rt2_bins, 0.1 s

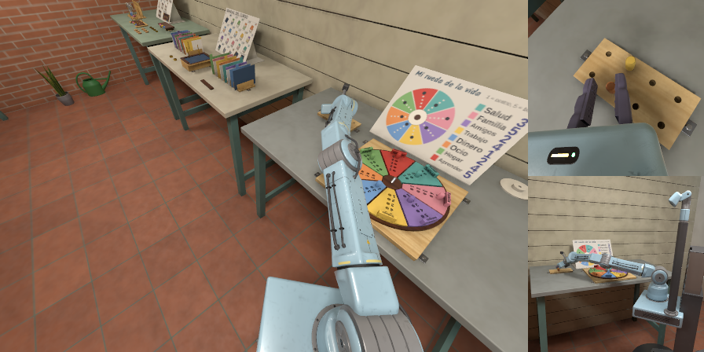R 947 -5 915, 85 -5 -52, 1 -99 12, 27. Base. Camera 17 197 1448, 64 11 -76, 16 -99 0

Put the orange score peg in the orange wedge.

0 127 128 122 128 128 128 161 128 128 128
